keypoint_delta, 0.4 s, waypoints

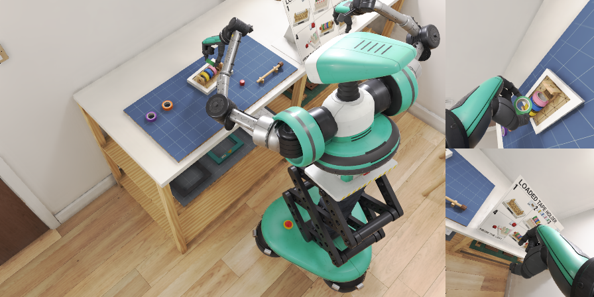R 451 1072 1301, 18 98 11, -51 -1 86, 28, tips 15 17 125, 15 76 125, 6 44 74, -10 40 66, -21 39 59. L -79 1191 1242, -26 91 -32, 72 -4 -69, 25, tips 15 -18 124, 16 -71 126, 6 -45 63, -10 -43 56, -22 -42 51. Base. Camera 2105, -2 83 56, 100 2 0

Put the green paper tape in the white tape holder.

R500500500498500504503500496t500500500i500500500m500500499r500500500l501500500 L541546556449466471468462448t501486498i502514497m500500500r500499500l501500500 B500500500
